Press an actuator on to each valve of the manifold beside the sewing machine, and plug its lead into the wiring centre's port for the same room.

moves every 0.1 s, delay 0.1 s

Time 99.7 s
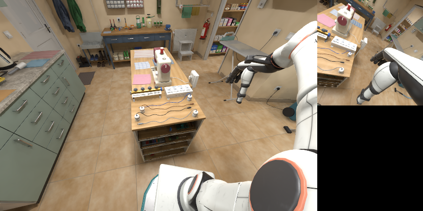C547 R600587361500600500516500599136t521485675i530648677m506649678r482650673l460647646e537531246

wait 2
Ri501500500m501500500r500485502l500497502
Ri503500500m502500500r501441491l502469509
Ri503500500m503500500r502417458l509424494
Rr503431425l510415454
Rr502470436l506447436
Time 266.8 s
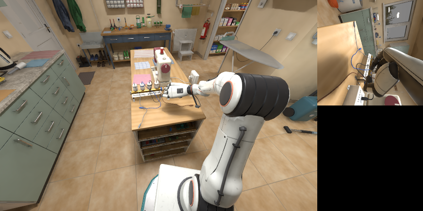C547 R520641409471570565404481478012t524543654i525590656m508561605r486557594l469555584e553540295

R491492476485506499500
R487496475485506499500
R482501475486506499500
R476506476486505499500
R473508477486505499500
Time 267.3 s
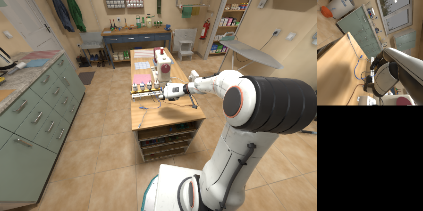C547 R514640395480586547402480495012t524543654i525590656m508561605r486557594l469555584e548535284

R471510478486506499500
R471509478486506499500
R472509478486506499500
R473509479486506499500
R471511478486506500500
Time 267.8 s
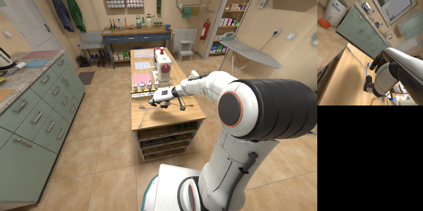C547 R499646382486596524402483512012t524543654i525590656m508561605r486557594l469555584e544534281

R472511479486505500500
R473511479486505499500
R474510479486506499500
R474510478486506500500
R474510479487506500500
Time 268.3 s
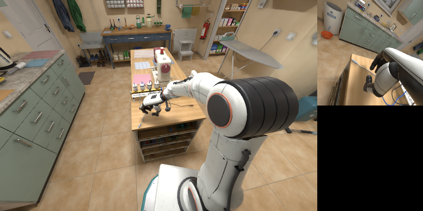C547 R483653370490600498404491526012t524543654i525590656m508561605r486557594l469555584e539535283

R473512479487506500500
R473515482489505500500
R477516486493503500500
R482515491
R488512495499501501500
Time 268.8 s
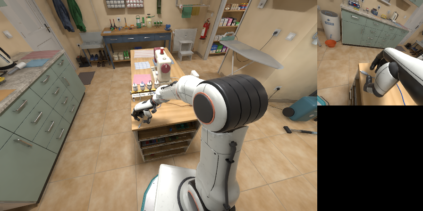C547 R469661359491597477407500536012t524543654i525590656m508561605r486557594l469555584e534537288

R495506497
hold
hold
hold
hold
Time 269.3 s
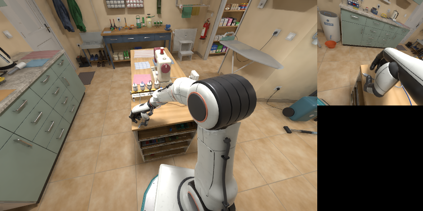C547 R465665357490597476407500537012t524543654i525590656m508561605r486557594l469555584e532539290

hold
hold
R501500500
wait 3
R501502499
R502505498
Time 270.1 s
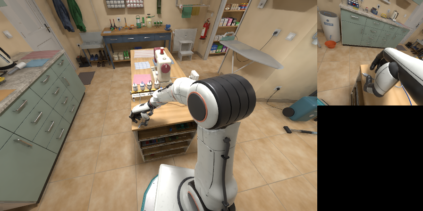C547 R465665358490597476407499537012t524543654i525590656m508561605r486557594l469555584e532539290

R502508498
R502508499
R502507499500499499500
R502505499
hold
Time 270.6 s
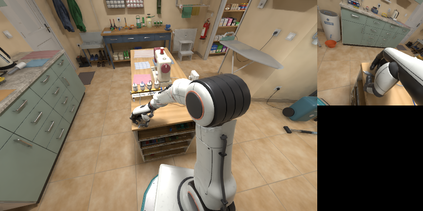C547 R466669357491597476407500537012t524543654i525590656m508561605r486557594l469555584e531540292

hold
hold
hold
R501501499
R500502499
R500502499
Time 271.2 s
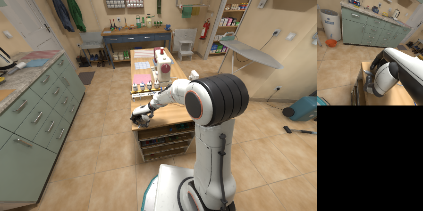C547 R466670357491597476407500536012t524543654i525590656m508561605r486557594l469555584e531540293

R500502499
hold
R501502499
R501502499
R501499499
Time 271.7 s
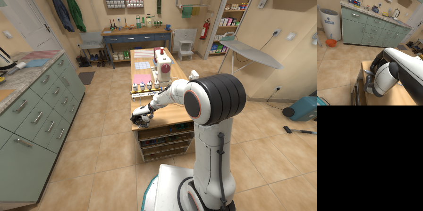C547 R466671357491597476407500536011t525543654i525590656m508561605r486557594l469555584e531540294

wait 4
Rt500500501i500500501
Rt500502501i500498501
Rt500505500i500495500
hold
R500501499i501495500
Rt500502500i501495500
R501500499t500502500
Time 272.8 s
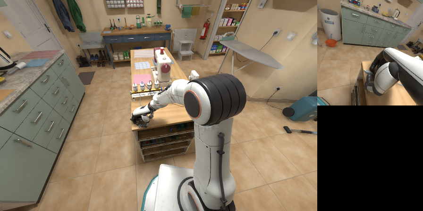C547 R466671357491597476407500536005t525547654i525587656m508561605r486557594l469555584e531540294

Rt500502500i500495500
Rt500503500i500495500
Rt500503500i500495500
Rt500499500i500499500
Rt500502499i500498498m500501497r500501497l501500498
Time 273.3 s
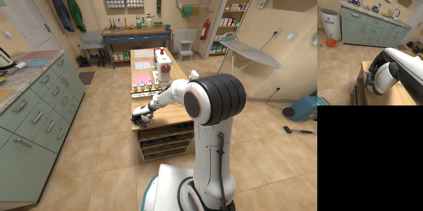C547 R466671357491597476407500536000t525550654i526580657m508561605r486557594l469555584e530540294

Ri500497498m501500495r500500496l501501496
Rt500504499r500500496
Rm500500495r500500496l501501496
Rm500500495r500500496l501501497
Rr500501496l500501497
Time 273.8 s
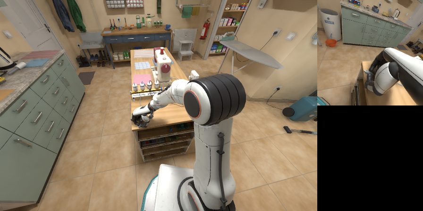C547 R466671357491597476407500536000t525551654i526580656m509562600r486557589l470556580e530541294

R501496499i500497499m500500496r500501496l500501497
R501493499
R501490500i501496499m500501497r500501497l500501497
R501489501
R502487502501500501500i500497499r499502498l500500499
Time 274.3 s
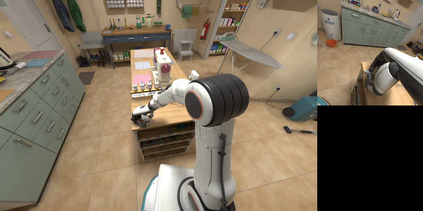C547 R466669357491597476407500536000t524551654i526579657m509562593r486558584l470558575e531540292

R505485503503499501500t500502499i500498499m500500501r499501501l500499501
R513483508506498500500m500500502r500500502l501499502
R521482513509496500500m500500503l501499503
R527483518512495501500r500500502
R530483521513494501500
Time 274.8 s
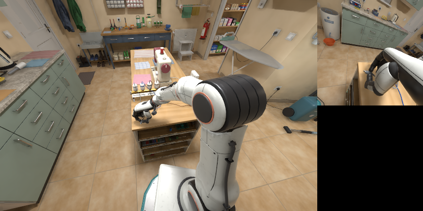C547 R471661362491598484406496533000t524551654i526579657m509562594r486559584l470557576e534537287

R530483521514494501500
R530484520514494501500t501503499i501497498
R530484520514494501500i501496498r500500499
R530484521514495501500t501504499m500500499l500501499
R529485521514495501500m500500498r500501498l500501498
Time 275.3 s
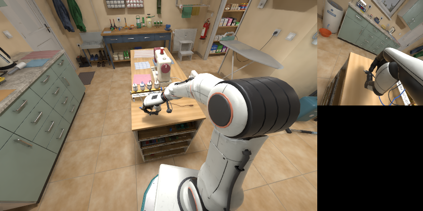C547 R487652375488599510403486520000t525551654i526579656m509563595r486559585l470557577e540535282

R528486521513494500500m500500497r500501497l500501498
R529486522514494500500m500501498
R529488522514495501500m500501498l500500499
R528492522514495501500
R528496523514494501500
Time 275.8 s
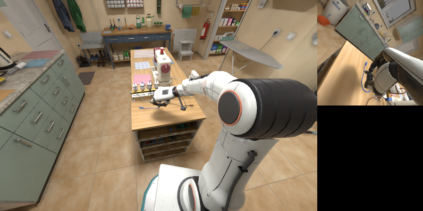C547 R502644388484592535402481505000t525551655i526579657m509563592r486560583l469558575e545535282

R527499523514494501500
R527500523514495501500
R528500524514495501500
R528500526514495501500
R527501525514495501500
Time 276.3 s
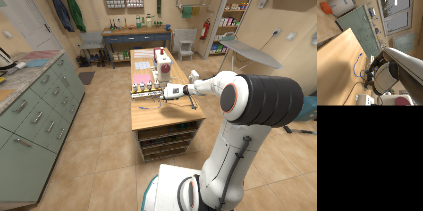C547 R515643401477581554403479490000t525551655i526579657m510564592r486560582l469558575e550538290

R527500524515495501500t500504498
R528500523515495501500r500500499
R527500523514495501500
R527499523514495501500
R527499523515495501500m500499501r499500500
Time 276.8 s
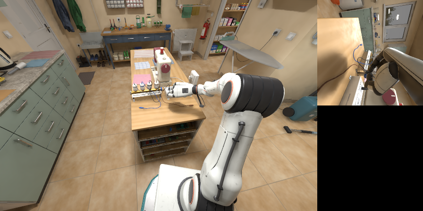C547 R531642417468562572405482473000t524551655i526579657m510564592r486560582l469558575e559546302

R524500525515495501500
R517502528514495501500
R508505533514495501500m500501500
R501508538515495501500
R497510537513496501500t501503499i500497499m500500501r500500501
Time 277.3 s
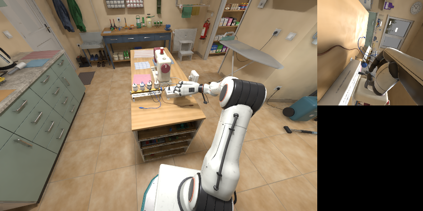C547 R541642433458540581410489459000t524551655i526579657m510563592r485560582l469558575e567559316

R496510532511497501500l501500501
R496509524508498501500t501504498
R497509516i501496498m500500499r500501499l501500500
R498505507
R500500501501501500500
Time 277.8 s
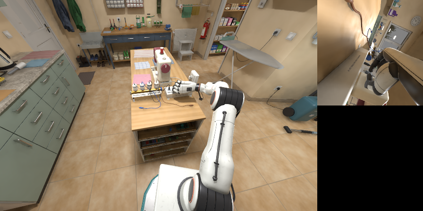C547 R539647449452526584413495452000t525551655i526579657m510563593r485560583l469558575e569576327

Ri500497499
R500499499t500503499m499500502r500499501l501500501
Rm499500503r500499502l501499502
Rt501503499m500500503r500499502
Rm500500502r500499502
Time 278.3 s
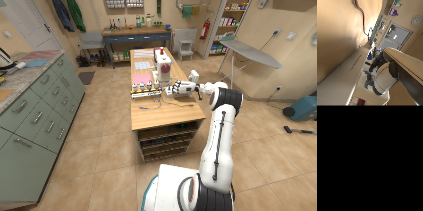C547 R539648450453525584412495452000t524551655i526579657m509563594r486559583l470558576e569576328

R499499499
hold
hold
hold
R500500499
R500501500
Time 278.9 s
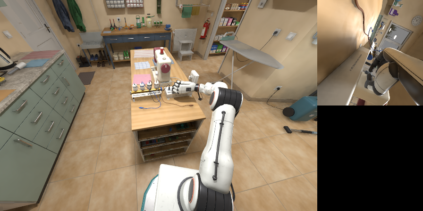C547 R538648450453525584412495452000t525551655i526579657m509562595r486558585l470557577e569576328

R500502500
hold
R501500499
R501501499
hold
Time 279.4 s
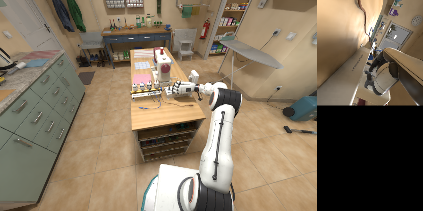C547 R538649450453525584412495452000t525551655i526579657m509562595r486558585l470557577e569577328

R500501499
hold
R500500500
R499501500
hold
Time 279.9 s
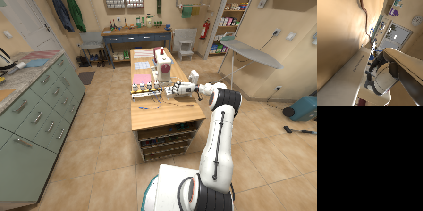C547 R539650450453525584412495452000t525551655i526579657m509562595r486558585l470557577e569578329

R500501499
hold
hold
R500499499
hold
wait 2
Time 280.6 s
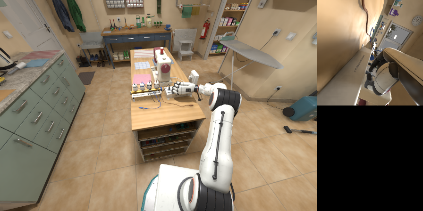C547 R538650450453525584412495452000t525551655i526579657m509562595r486558585l470557577e569578329

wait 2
Rm500500501l500500501
R501499499t501504498i501496498r500501499
Rm500500499r500501498l500501499
R501500498m500501497r500501497l500501498
Rl500501498
Rt501505498i501495497m500501497r500501498l501501498
R500500499t501506498i501494497m500500497r500501497l501501498
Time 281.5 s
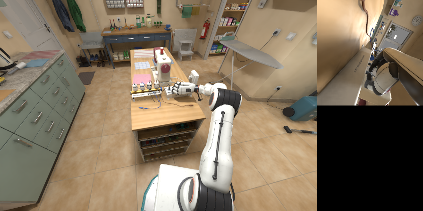C547 R539650450453525584412495452000t525551655i526579657m509563593r486559583l469558575e569578329

R500501500t501507497i501493496m500500497l500501498
R501501500r500501498
R501501499t501508496i501492495m500501499l500500499
R500501499
Rt502509496
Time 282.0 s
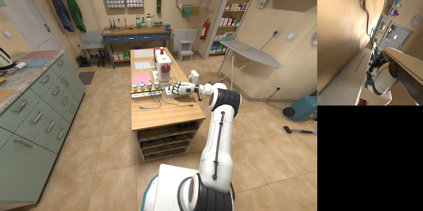C547 R539651450453525584412495452000t524552655i526579657m509564590r486561580l469559573e570578329

R500501499
hold
hold
hold
R500501498
